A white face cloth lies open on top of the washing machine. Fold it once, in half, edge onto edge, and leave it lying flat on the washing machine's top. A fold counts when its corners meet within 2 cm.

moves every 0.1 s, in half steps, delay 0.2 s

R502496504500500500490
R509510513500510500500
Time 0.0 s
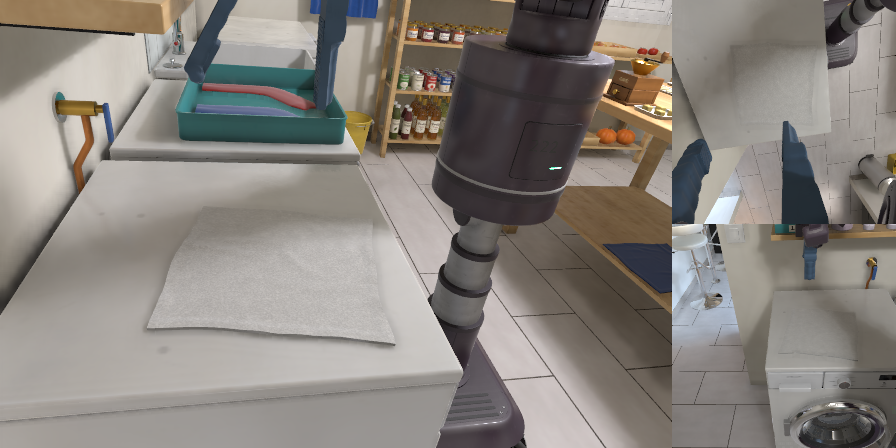C531 R499533373500600500599500517116e536431411

R516534532499524498480
R522546543496532497500
R521546545496534497490
R522546543496534497500
R522548543498536496489
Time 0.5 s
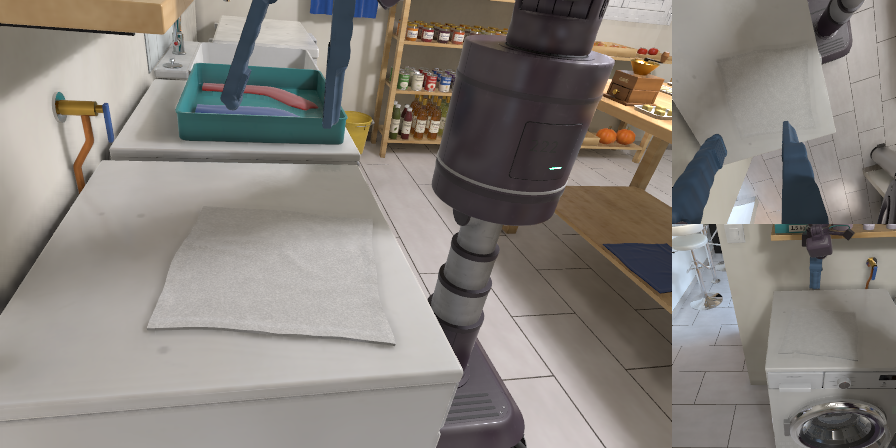C531 R502543380501600498600499495087e535431417

R521542541498536496500
R520542539496536497489
R519540537496534497500
R519540537497534495489
R518538536498534496500
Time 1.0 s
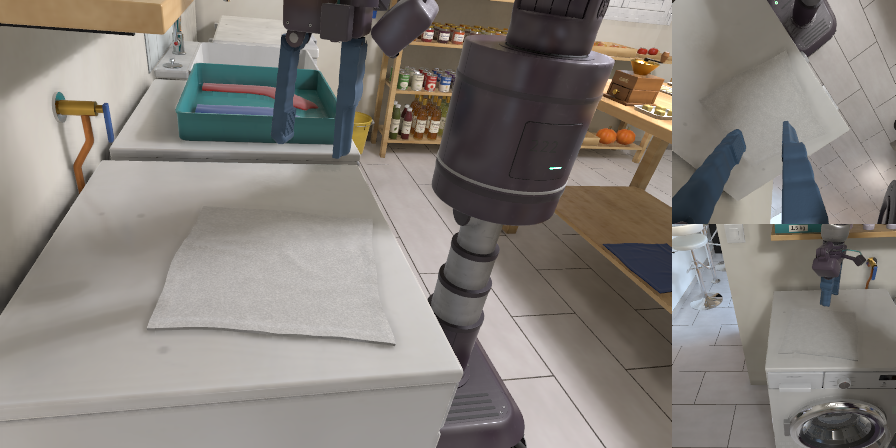C531 R508556391502600496593496463066e533435424

R518536536498534496494
R516534532496536497500
R517536534496536497500
R516532532496534497500
R516530532498534496500
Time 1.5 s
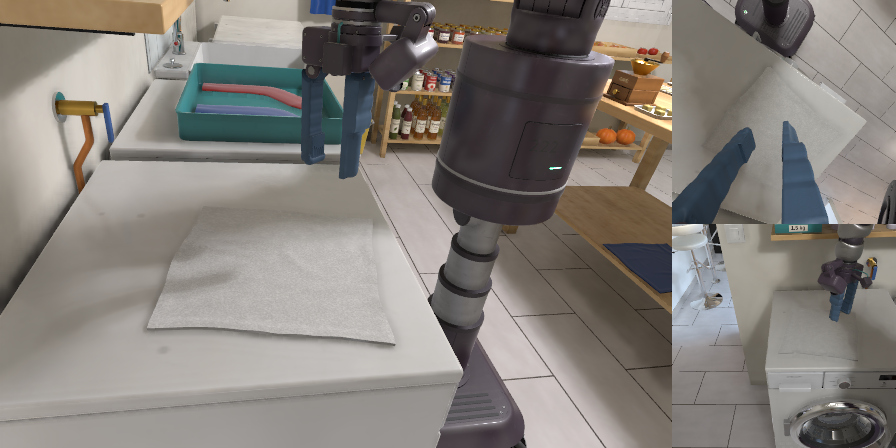C531 R512568399503600492575493434050e531440429

R515530530498534496500
R514528527498534496500
R513526525497536499500
R514526527497536499500
R515524524498534496500
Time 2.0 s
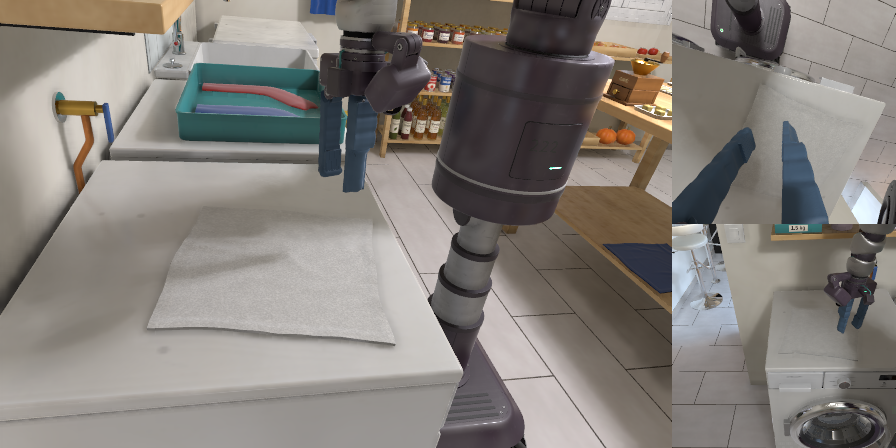C531 R515577407503599489549489414050e529444433

R512522523498534496500
R511522521499534498500
R511520521497534499500
R511520521496536497500
R509516518499534498500
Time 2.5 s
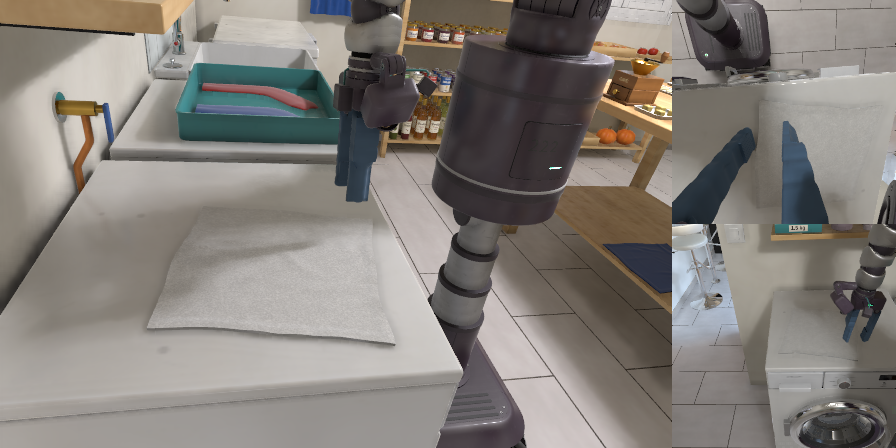C531 R518584412501599486518486403050e527449436

R506512512499526498500
R506504508
R503498505500502500500
hold
hold
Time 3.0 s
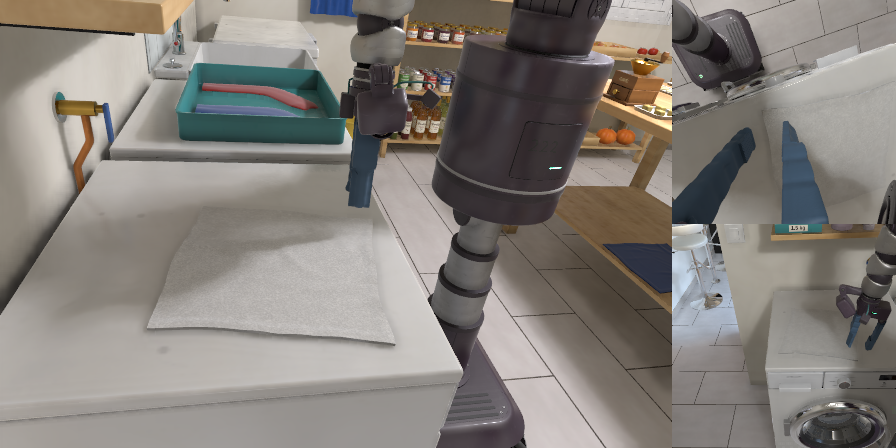C531 R519587415500599485500485401050e527452438

hold
hold
R505494502
hold
hold
hold
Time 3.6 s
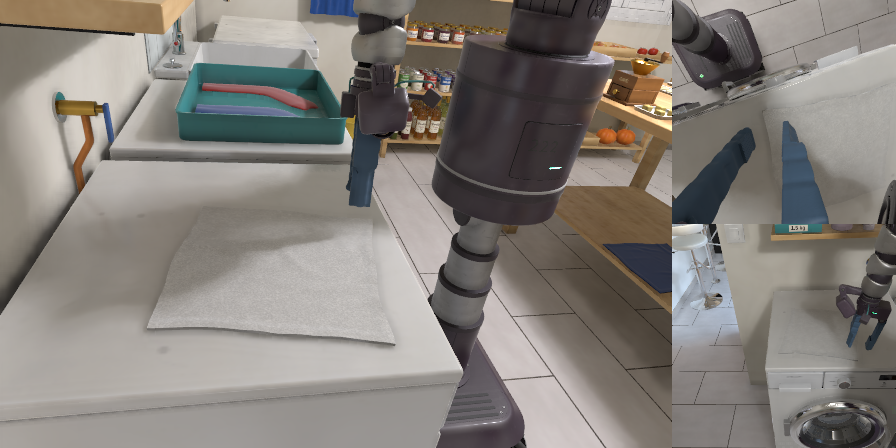C531 R520587415500599485500485401050e527451438

R509536495
R517570489
R513562491
R507530496
R504516503
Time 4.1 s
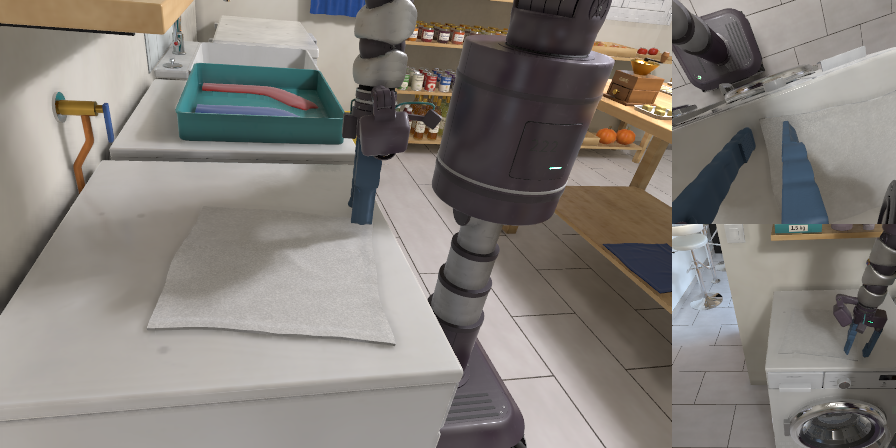C531 R522597413501599486500486401050e524461434

R502514504
R503516501
hold
hold
R503508501493500499492
